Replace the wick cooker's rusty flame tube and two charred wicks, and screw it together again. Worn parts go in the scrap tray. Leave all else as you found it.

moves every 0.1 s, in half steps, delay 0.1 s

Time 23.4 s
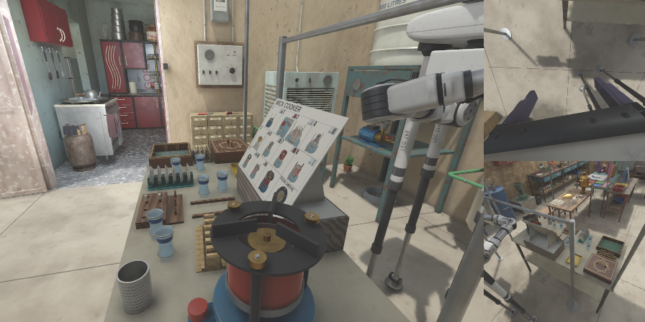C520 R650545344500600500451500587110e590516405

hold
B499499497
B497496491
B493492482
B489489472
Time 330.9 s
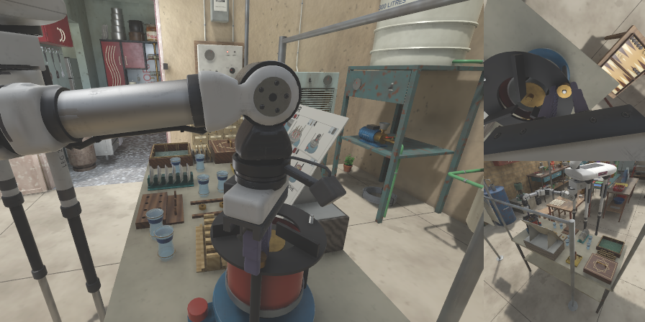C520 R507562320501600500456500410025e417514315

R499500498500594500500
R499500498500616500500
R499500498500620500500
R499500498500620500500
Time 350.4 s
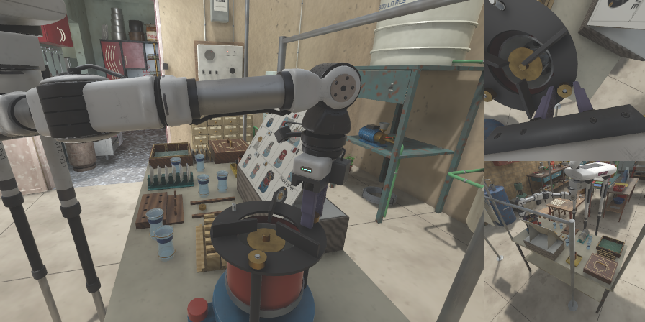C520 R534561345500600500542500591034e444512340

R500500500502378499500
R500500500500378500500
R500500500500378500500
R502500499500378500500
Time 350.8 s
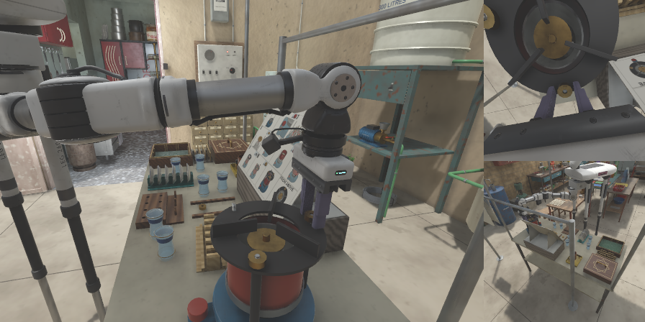C520 R534561345500600500456500590034e444512340

R502500499500378500500
R500498500500378500500
R500498500502378499500
R500498500502378499500
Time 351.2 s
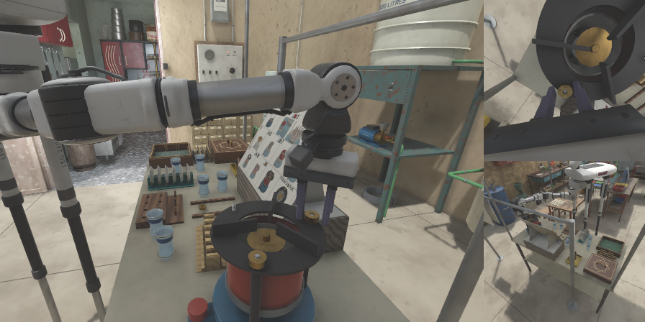C520 R534561345500600500405500532034e445512340

R500500500500378500500
R500500500500378500500
R499500503500378500500
R501500502500386500466
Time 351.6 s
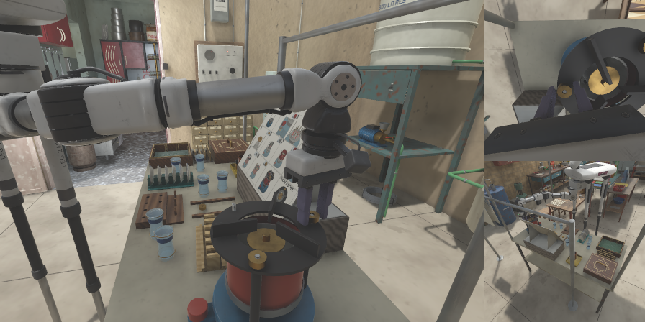C520 R534561345500600500416500446034e445512340

R500500500500428500500
R500500500500472500500
hold
hold
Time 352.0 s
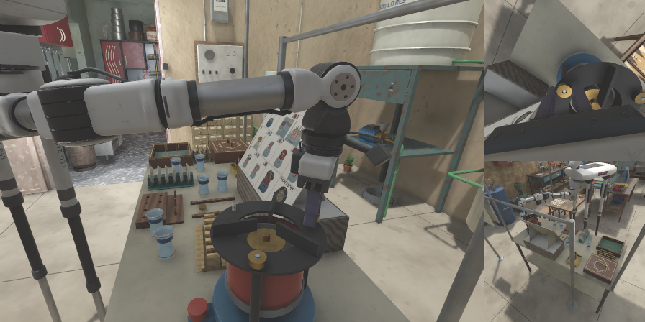C520 R534561345500600500457500410026e444512340

hold
hold
hold
R500500500500550500500
R500500500500600500500
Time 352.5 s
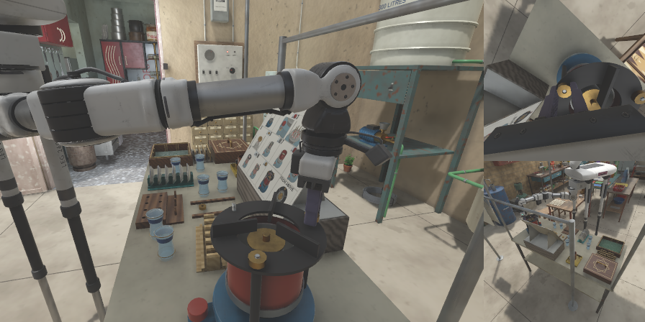C520 R534561345500600500445500416024e444512340

R500500500500620500500
R500500500500622500500
R500500500500622500500
R500500500500622500500
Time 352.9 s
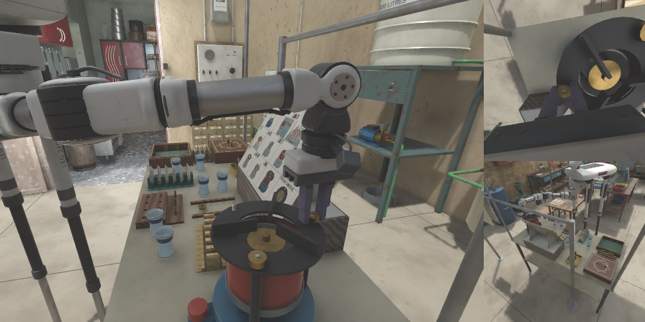C520 R534561345500600500401500490024e444512340

R500500500500622500500e502506499
R502500499500622500500
R502500499500622500500
R502500499500624500500
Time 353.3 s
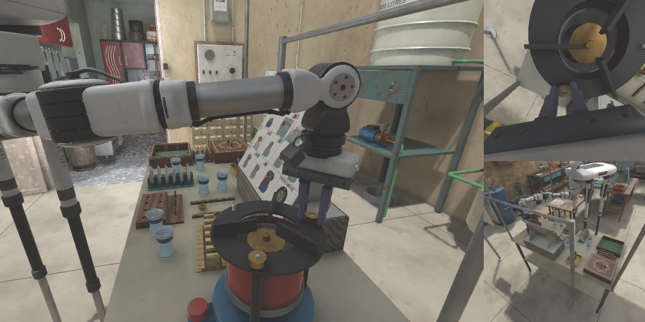C520 R534561345500600500422500563024e444513339

R503500501500624500500
R503500501500622500500
R502500499500622500500
R502500499500622500500
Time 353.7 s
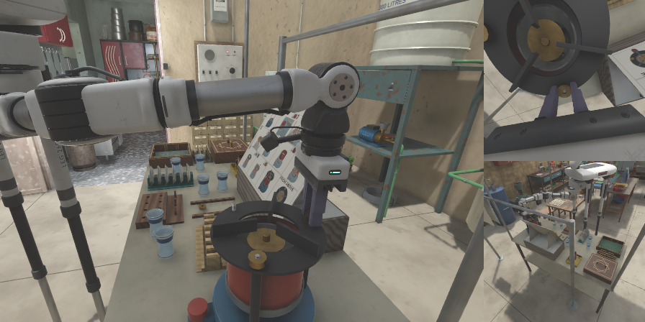C520 R534561345500600500501500600024e444512339

R502500499500622500500
R502500499500622500500
R502500499500622500500
R501500497500622500500
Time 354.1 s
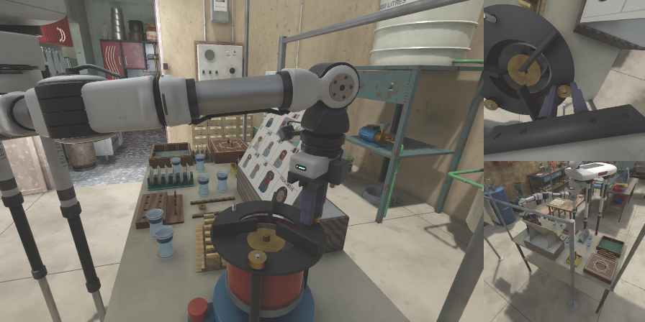C520 R534561345500600500579500562024e444511339

R501500497500622500500
R502500499500624500500
R502500499500624500500
R502500499500622500500
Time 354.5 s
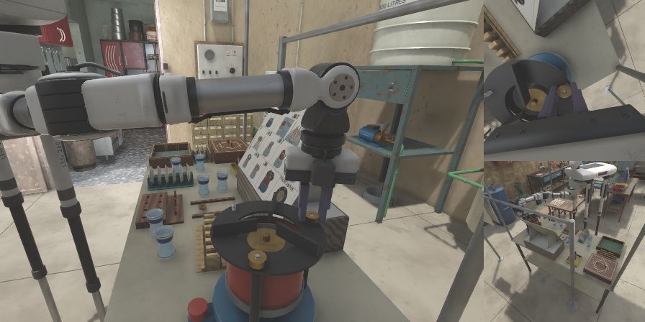C520 R534561346500600500597500476024e444511339

R499500498500622500500
R499500498500614500515
R499500498500572500510
R499500498500528500500
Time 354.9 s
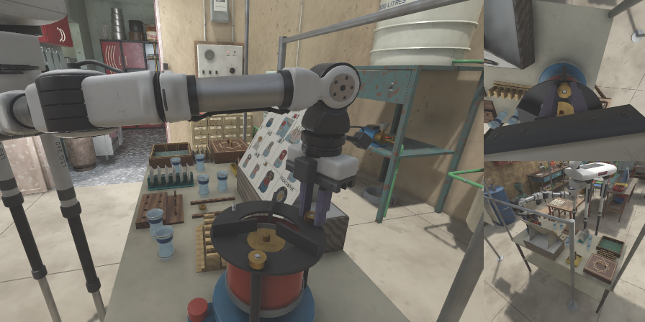C520 R534561345500600500545500411030e444510340

hold
hold
hold
R500500500500492500500
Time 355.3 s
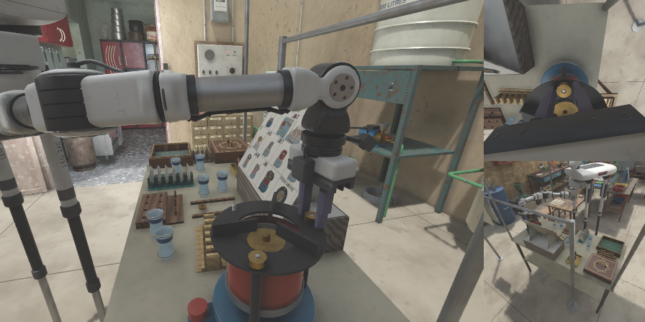C520 R534561345500600500543500410034e444510340

R500500500500450500500
R501502502500404500500
R501502502500382500500
R500500500500378500500
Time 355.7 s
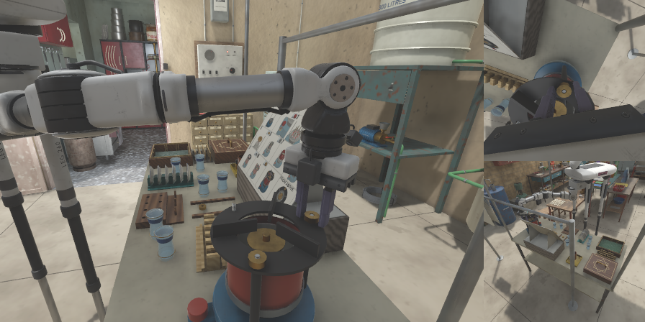C520 R534561345500600500579500439034e444510340

R499498498500378500500
R499500498500378500500
R500500500500378500500
R500500500500378500500
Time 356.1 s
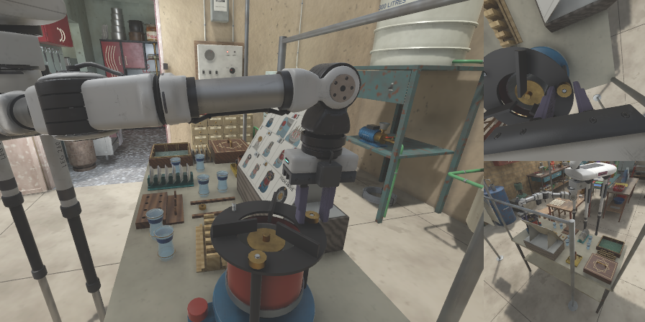C520 R534562345500600500597500524034e444511339

R500498500500378500500
R500498500500378500500
R500500500500378500500
R500500500500378500500
